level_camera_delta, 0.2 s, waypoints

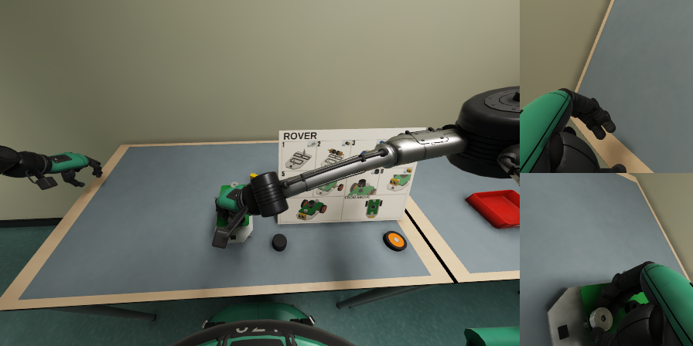R -72 440 230, 1 100 0, -77 1 63, 18, tips 15 32 123, 24 66 125, 6 65 125, -9 41 58, -21 40 53. L -608 468 403, -27 96 12, -41 0 -91, 37, tips 15 -21 124, 23 -72 125, 7 -72 125, -10 -40 66, -22 -39 59. Base. Head -2 42. Camera 1338, 0 74 68, 100 0 0

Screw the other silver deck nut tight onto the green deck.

R498499501500558500485t502513496i499494499m500493498r499501499l500500500 L500500500500500500501t500501499i500500500m500500500r500500500l500500500 B500500500
